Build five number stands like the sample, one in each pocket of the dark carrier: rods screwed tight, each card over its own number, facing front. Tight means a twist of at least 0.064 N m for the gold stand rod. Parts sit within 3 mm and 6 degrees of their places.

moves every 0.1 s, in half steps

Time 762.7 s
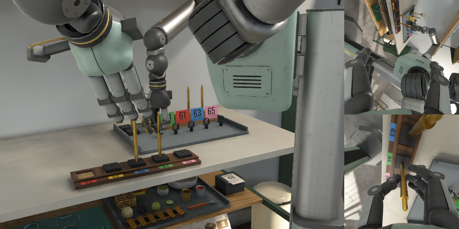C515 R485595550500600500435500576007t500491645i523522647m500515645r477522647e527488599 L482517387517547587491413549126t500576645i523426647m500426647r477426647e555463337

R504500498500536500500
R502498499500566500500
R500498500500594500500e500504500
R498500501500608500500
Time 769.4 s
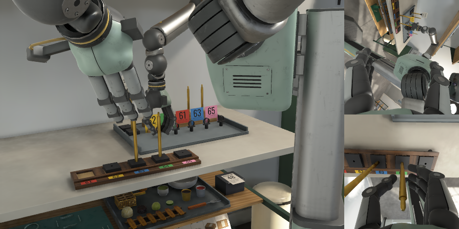C515 R485595550500600500581500559025t500480645i523522647m500523647r477522647e528491600 L482517387517547587491413549126t500576645i523426647m500426647r477426647e555463337

R504500500500392500500e498490496
R504498500500392500500
R503496501500392500500
R504498500500392500500e497490499
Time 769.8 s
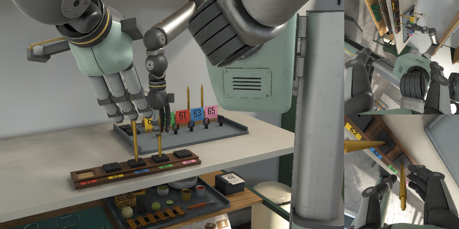C515 R485595550500600500512500599025t500480645i523522647m500523647r477522647e528490600 L482517387517547587491413549126t500576645i523426647m500426647r477426647e556464337

R504500500500394500500
R503498501500408500500
R503500501500428500500
R501498502500452500500
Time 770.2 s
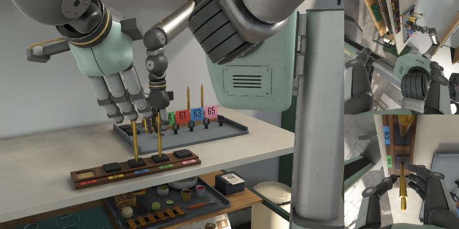C515 R485595550500600500447500585025t500480645i523522647m500523647r477522647e527488599 L482517387517547587491413549126t500576645i523426647m500426647r477426647e555463337

R503500501500470500500
R503500501500486500500
hold
hold
Rt500509500m500495501
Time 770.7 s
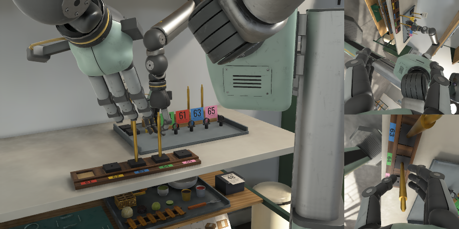C515 R485595550501600500436500577025t500480645i523522647m500523647r477522647e527488599 L482517387517547587491413549126t500576645i523426647m500426647r477426647e555463337

Rm500489497
Rt500509500m500489497
Rm500489496
Rt500504500m500490496
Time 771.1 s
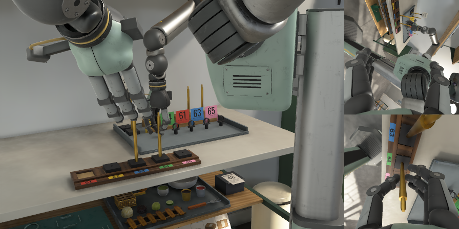C515 R485595550501600500436500577008t500488646i523522647m500514645r477522647e527488599 L482517387517547587491413549126t500576645i523426647m500426647r477426647e555463337

Rt500506499m500490496
Rt500508498
Rt500510497
Rt500511496
Rt500511495
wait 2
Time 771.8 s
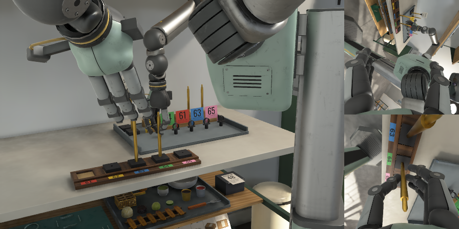C515 R485595550501600500436500577007t500491645i523522647m500515645r477522647e527488599 L482517387517547587491413549126t500576645i523426647m500426647r477426647e555463337

R502498499500514500500e499494498
R503498497500534500500
R501498497500566500500
R499498498500596500500e499506503
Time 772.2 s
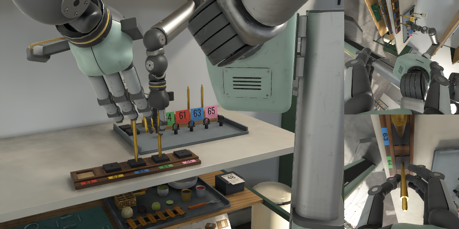C515 R485595550501600500467500594007t500491645i523522647m500515645r477522647e527488599 L482517387517547587491413549126t500576645i523426647m500426647r477426647e556464337

R500498500501608502500
R500498500501610502500
R500498500500610500500e500504500
R500498500500610500500
